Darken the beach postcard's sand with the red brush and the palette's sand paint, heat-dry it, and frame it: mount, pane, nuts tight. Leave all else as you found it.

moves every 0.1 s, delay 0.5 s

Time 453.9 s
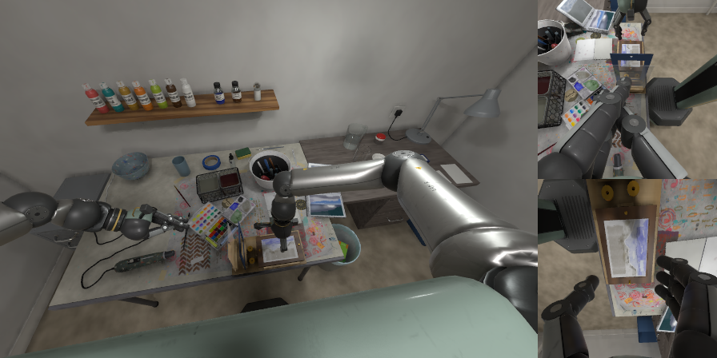C552 R514682322501600500483500599078t500451645i523547647m500547646r477547646e582585323 L430642311572568513513506401000t500478643i523497654m500468658r477490656e358560235 E491552

Rt500455486i500543488m500544488r500544488
Rt500458480i500540484m500540484r500540484
Rt500472483
Ri500514491m500514491r500514491
Rt500492494i500507495m500507495r500507495
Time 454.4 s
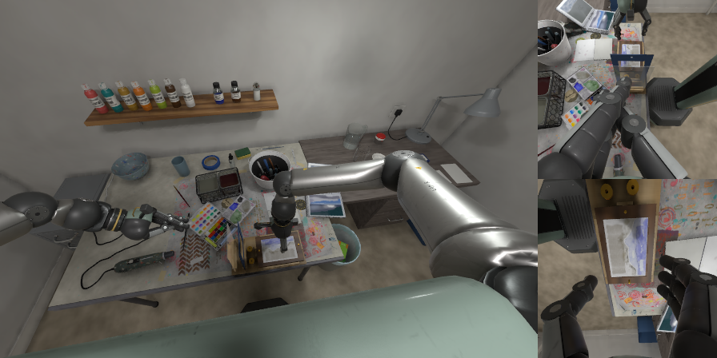C552 R513682322501600500483500599101t500440645i523559647m500559647r477559647e581585323 L430642311572568513513506401000t500478643i523497654m500468658r477490656e358560235 E491552

Rt500493494
Rt500496496
R501504499t500502502i500498502m500498502r500497502
R502516499t500505504i500495503m500494503r500494503
R503528499t500507507i500492505m500492505r500492505
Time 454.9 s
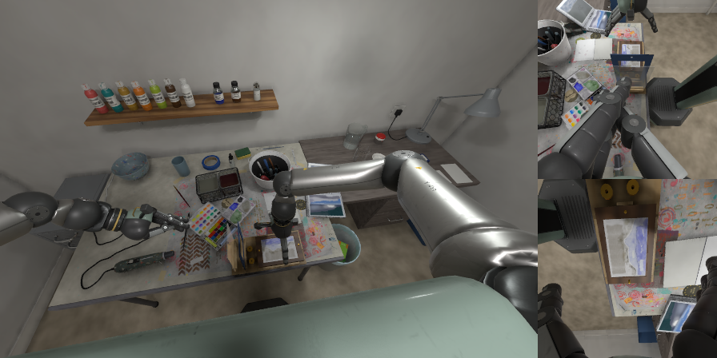C552 R513682322501600500483500599126t500401628i523601630m500602629r477602629e581585323 L430642311572568513513506401000t500478643i523497654m500468658r477490656e357560234 E491552

R503533499500500501500t500509508i500490506m500490506r500491506
R503529499t500506505m500495503r500494503
R503516499t500507505i500496502m500496503r500496502
Rt500505504i500497502m500497502r500497502
Rt500502501i500498501m500498501r500499500
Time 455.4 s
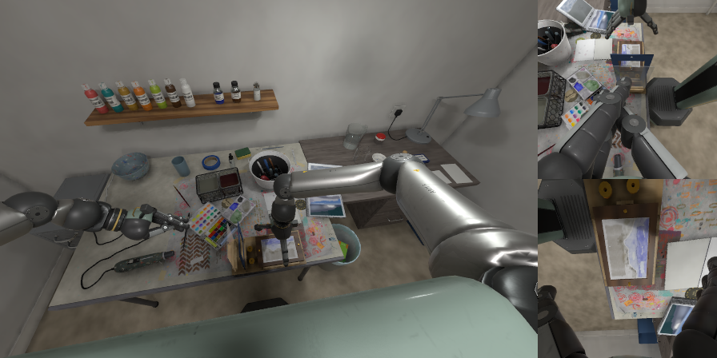C552 R514689322501600499483501599126t500401629i523597632m500596632r477596632e581589322 L430642311572568513513506401000t500478643i523497654m500468658r477490656e358560235 E491552

Rt500507504i500495503m500495503r500496503
Rt500502501i500498502m500497502r500498502
Rt500504502i500499501m500498501r500500501
R500499500t500509505i500496502m500496502r500497501
R499499500t500499499i500499500m500501500r500499500
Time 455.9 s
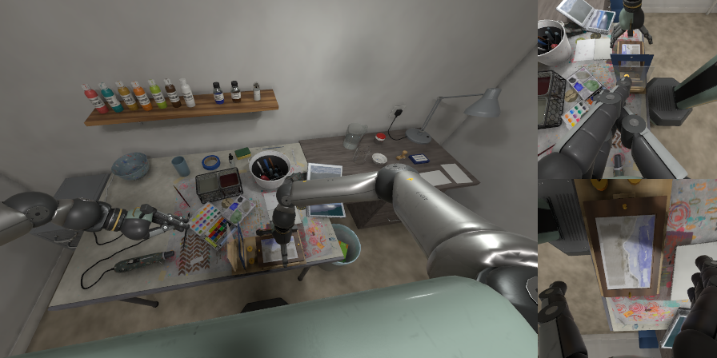C552 R514697322500600499483501599126t500409636i523589637m500590637r477590636e581593320 L430642311572568513513506401000t500478643i523497654m500468658r477490656e357560234 E491552

Ri500501500m500501500
Rt500495497i500502499
Rr500501500
hold
R500498499500500503500t500499500
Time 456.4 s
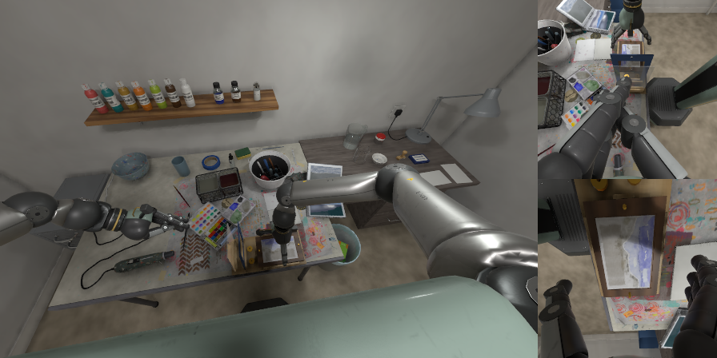C552 R514697322500600500483500599126t500417639i523585639m500586639r477586639e580593320 L430642311572568513513506401000t500478643i523497654m500468658r477490656e357560235 E491552

R498497499499500508500
R496497498498500513500e526497493
R495497498498501517500
R494496498497501518500
R494496498497500519500
R493496499497500519500
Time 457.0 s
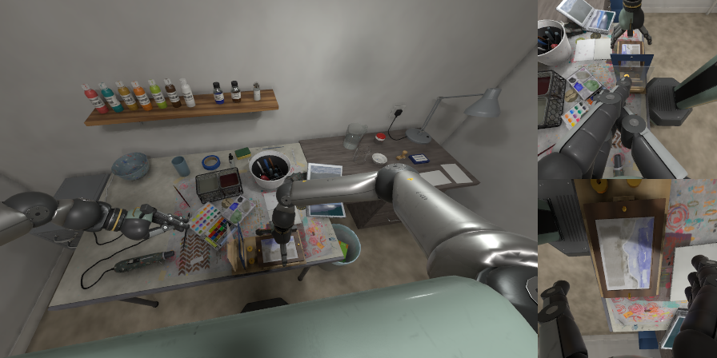C552 R514697322497600499483500599126t500411637i523587639m500587639r477587638e584593319 L430642311572568513513506401000t500478643i523497654m500468658r477490656e358560234 E491552

R493496499497501519500
R493496499498501519500
R494497499498501520500
R494497498497501519500e513505486
R494497498497501519500e508506489
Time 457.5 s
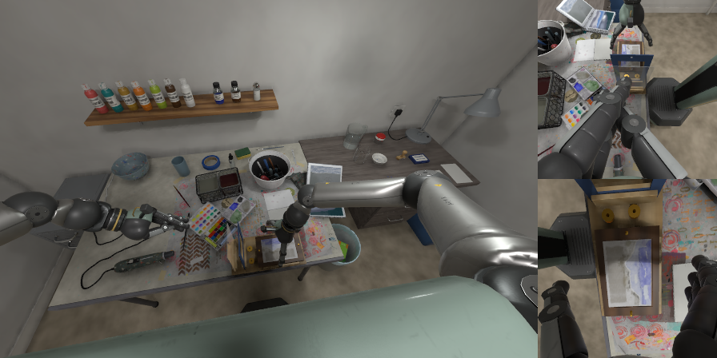C552 R509695321467594494484500599126t500411637i523587639m500587639r477587638e600593311 L430642311572568513513506401000t500478643i523497654m500468658r477490656e357560235 E491552

R492498498497500519500
R492500498497500519500
R491500498498501519500
R491500498498501518500
R490501497497500518500
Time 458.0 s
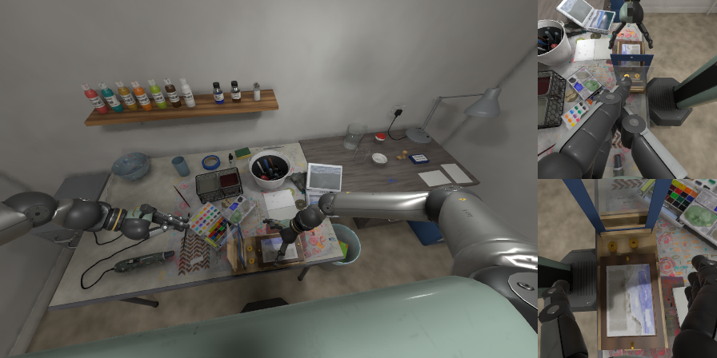C552 R505694321439579491485500599126t500411637i523587639m500587639r477587638e608595304 L430642311572568513513506401000t500478643i523497654m500468658r477490656e357560235 E491552

R488502498497500519500
R488504498497500519500
R487504498498501518500
R487504497498501518500
R487504496497500518500
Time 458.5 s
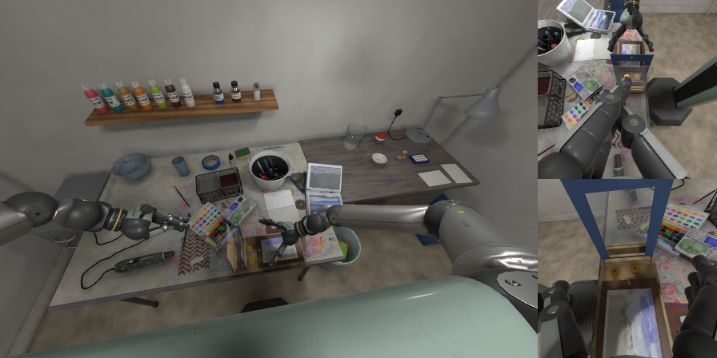C552 R498693320415550487485500599126t500411637i523587638m500587639r477587638e607604298 L430642311572568513513506401000t500478643i523497654m500468658r477490656e357560235 E491552

R485504497498500516500
R482503497498500513500
R479501496499500509500
R477500495
R479499496500501501500
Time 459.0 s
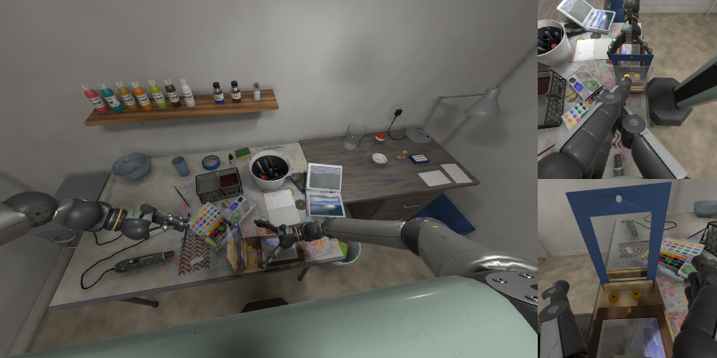C552 R491694319403518485485500599126t500411637i523587638m500587639r477587638e594617292 L430642311572568513513506401000t500478643i523497654m500468658r477490656e357560235 E491552

R483499497
R491500497
R497500498500500500500
hold
Rt500501501m500498501r500499501
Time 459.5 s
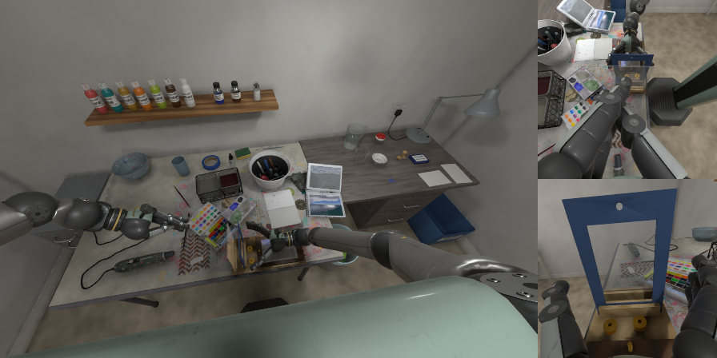C552 R481695318401500485485500599126t500411637i523587638m500587639r477587638e581624290 L430642311572568513513506401000t500478643i523497654m500468658r477490656e358560235 E491552

Rt500504503i500496503m500495503r500495503
Rt500508505i500493505m500492505r500492505
Rt500511506i500490506m500490506r500490506
Rt500512506i500489506m500489506r500489506
Rt500510504i500488504m500489504r500489504
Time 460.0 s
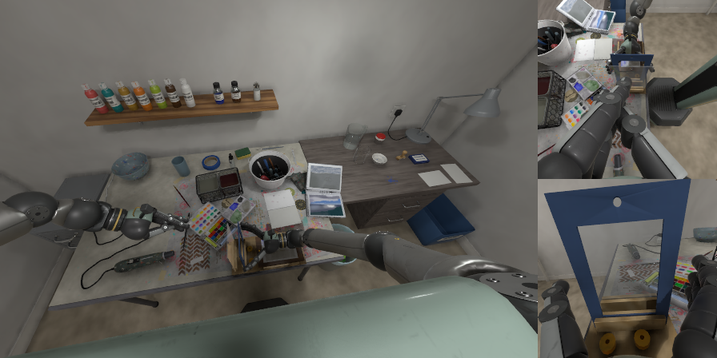C552 R476695317401500485485500599126t500411637i523587638m500587639r477587638e578625290 L430642311572568513513506401000t500478643i523497654m500468658r477490656e357560235 E491552

Rt500508502i500489502m500489502r500489502
Rt500501500i500493501m500499501r500496501
Rt500499500i500499501m500499501r500499501
Rt500506503i500498502m500497502r500498502
Rt500512505i500495503m500492503r500494503
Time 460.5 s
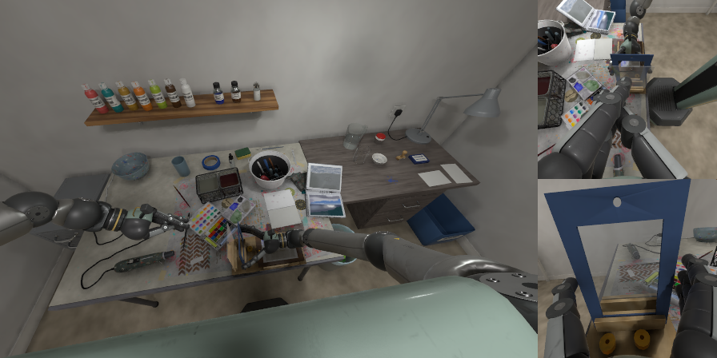C552 R476695317401500485485500599126t500424644i523574646m500573646r477574646e578625290 L430642311572568513513506401000t500478643i523497654m500468658r477490656e357560235 E491552

Ri500495502m500493502r500495502
Rt500515506i500491501m500490501r500491501
hold
hold
Rt500516505i500494501r500494501
hold
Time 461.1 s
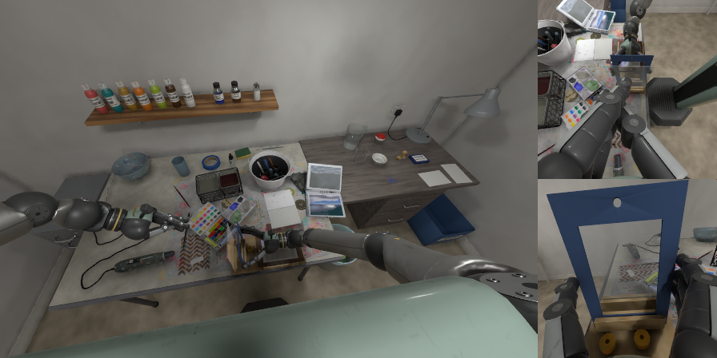C552 R476695317401500485485500599126t500423644i523571647m500570648r477571647e578625290 L430642311572568513513506401000t500478643i523497654m500468658r477490656e357560235 E491552

R501499499
R501494499
R501486499
R501478500
R502474500500501499500
R507476501501502495500e530484506
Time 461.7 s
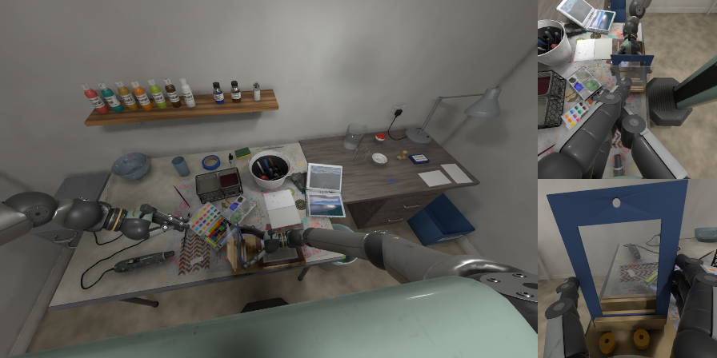C552 R476695317401500484484500599126t500423644i523569646m500569646r477570646e578625290 L430642311572568513513506401000t500478643i523497654m500468658r477490656e357560235 E491552

R514485502502501490500t500514505i500490502m500490502r500490502e532479509
R519492502502501486500t500508502i500492501m500494500r500492501e532477509
R521495502502500483500t500493496i500501499m500503498r500502499
R522496501502500482500t500494496r500504499 L501499499
R521497502503500482500t500496497
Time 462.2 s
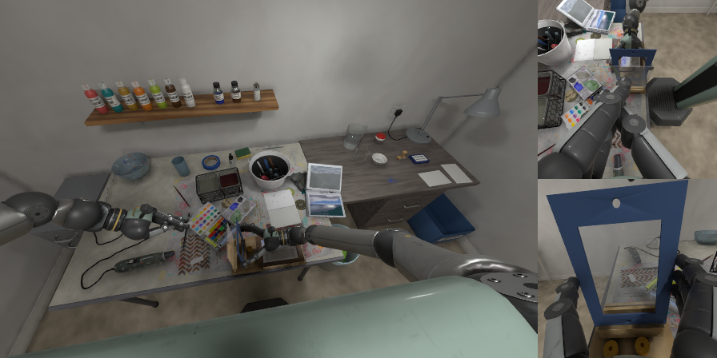C552 R477686317401502484484500599116t500430647i523566647m500565647r477566647e590619292 L430642311572568513513506401000t500478643i523497654m500468658r477490656e357560235 E491552

R520498501503499482500t500502500i500499500m500499500r500499500
R519499501503499482500t500501499i500501500m500501500r500501499
R518501502503500482500
R517503501502500482500
R516505501502500482500
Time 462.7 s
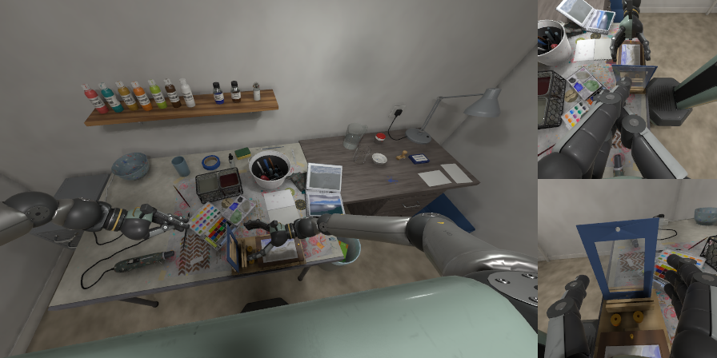C552 R487683319406531486486500599111t500433646i523562647m500562647r477563647e605606296 L430642311572568513513506401000t500478643i523497654m500468658r477490656e357560235 E491552

R514507501503500482500
R513508501503499482500e493489515
R513509501502499481500
R513510501502500481500
R512511501503500482500
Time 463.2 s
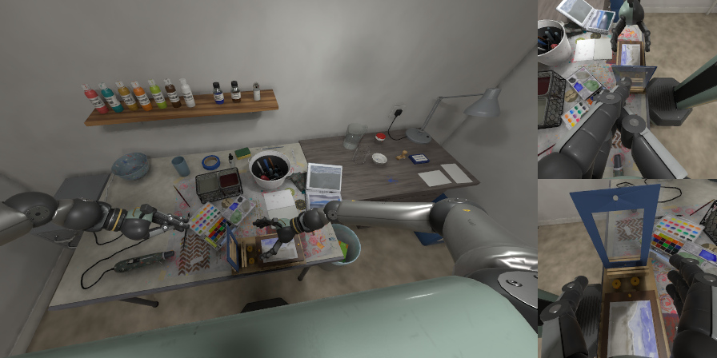C552 R496684320420558488486500599111t500435645i523563647m500563647r477564647e610598300 L430642311572568513513506401000t500478643i523497654m500468658r477490656e357560235 E491552

R512511501503500482500
R513510501503500481500
R512512501503500481500
R511514501503500482500e469500517
R509518500502500482500
